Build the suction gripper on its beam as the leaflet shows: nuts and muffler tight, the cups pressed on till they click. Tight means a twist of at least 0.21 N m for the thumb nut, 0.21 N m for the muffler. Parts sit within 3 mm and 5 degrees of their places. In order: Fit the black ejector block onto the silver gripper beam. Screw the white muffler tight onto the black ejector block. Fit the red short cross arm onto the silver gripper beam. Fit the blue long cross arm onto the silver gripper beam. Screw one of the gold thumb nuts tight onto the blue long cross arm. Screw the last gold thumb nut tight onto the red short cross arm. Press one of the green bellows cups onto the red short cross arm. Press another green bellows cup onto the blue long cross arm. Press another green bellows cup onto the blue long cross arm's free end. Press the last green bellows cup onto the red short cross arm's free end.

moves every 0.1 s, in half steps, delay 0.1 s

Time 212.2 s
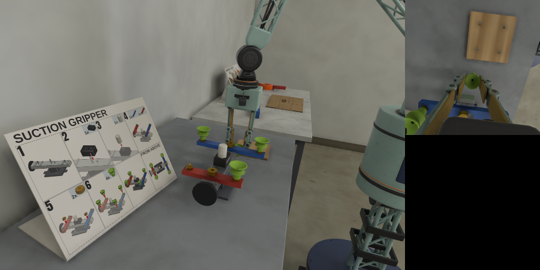C522 R541607489500600500594500467043e588413488

R479418471
R473432460
R466440452
R459452443
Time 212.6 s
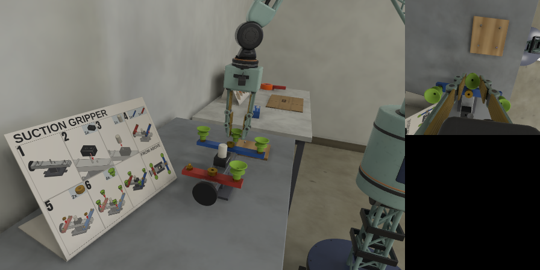C522 R537589483500600500594500467043e598403483

R452460434500498500500
R445472425
R440480416
R436488412
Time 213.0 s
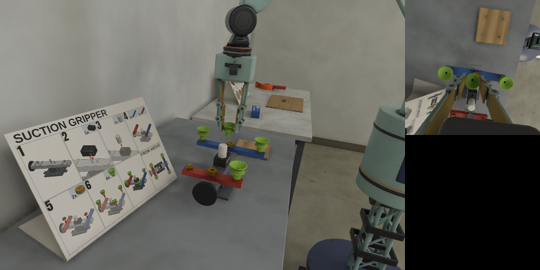C522 R527580470500600501595500468043e599402475

R434488410
R434490410
R435490408498498502500
R436492410
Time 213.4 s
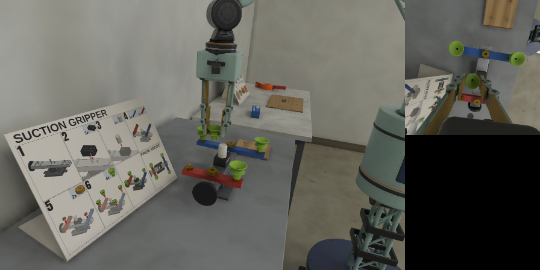C522 R513577451501600501595499468043e594408464

R440496416
R450514432
R464530449
R479538471
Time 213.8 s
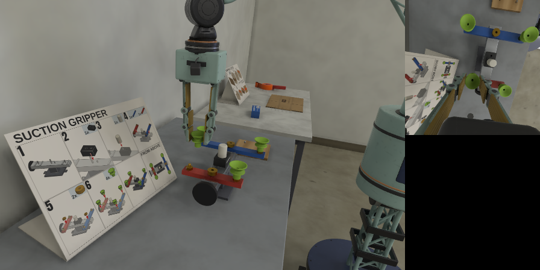C522 R501576433502600502595499469043e588417454

R491534491
R498522500
R500512502
R502504500
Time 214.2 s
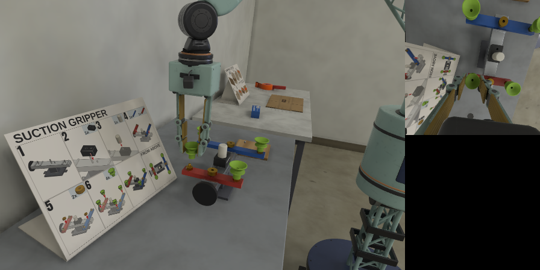C522 R498583430501600501595499469043e584422451

hold
hold
hold
hold
hold
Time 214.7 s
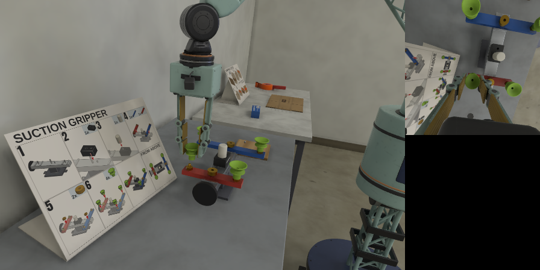C522 R498584430500600500595500469043e584422451

R498500500
R497502496
R497502492
R497502490
R497502490
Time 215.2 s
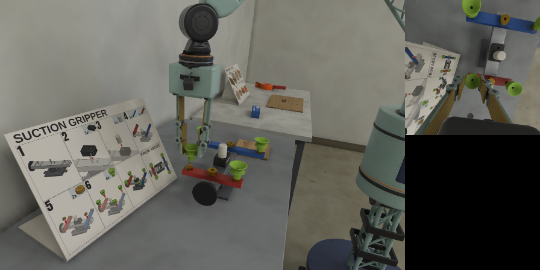C522 R498584429500600500595500469043e584422451

R497504492
R497504492
R497502492
R499504492
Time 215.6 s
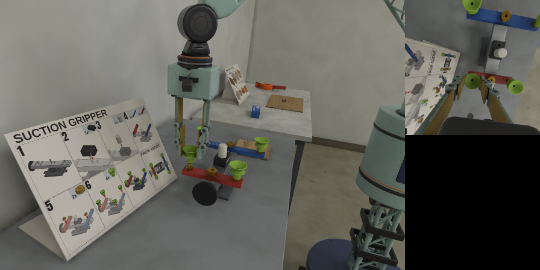C522 R497585427500600500595500469045e584423450

R500508496
R500510500
R500510500
R500508500
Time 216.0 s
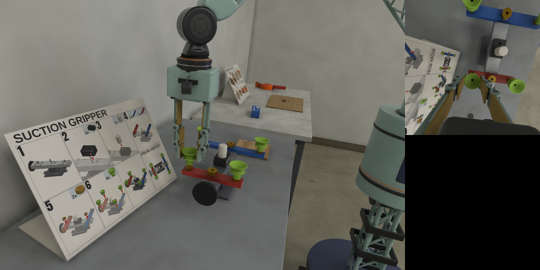C522 R497586426500600500595500469047e583424449

R500506500
R500506500
hold
R500504500
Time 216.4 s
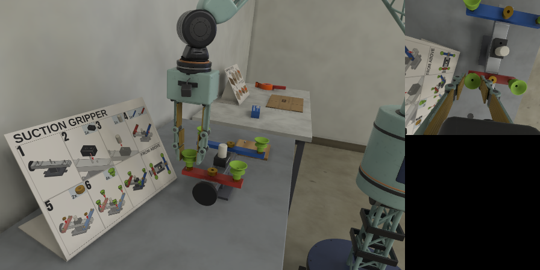C522 R497588426500600500595500469047e582425449

hold
R500500500
hold
hold
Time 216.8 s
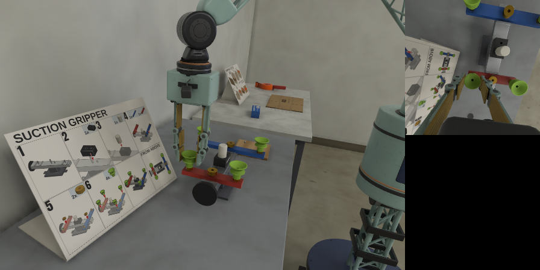C522 R497588426500600500595500469047e582426449

R500504500500500500490
R500510500
R500512500
R500516500
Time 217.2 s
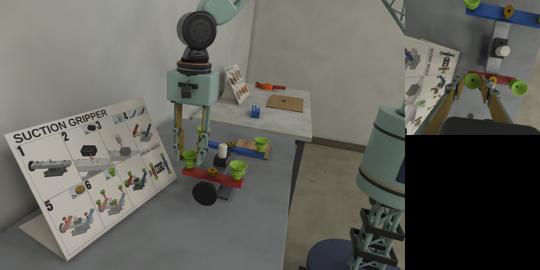C522 R497588426500600500595500469047e582426449

R500518500
R500522500
hold
hold
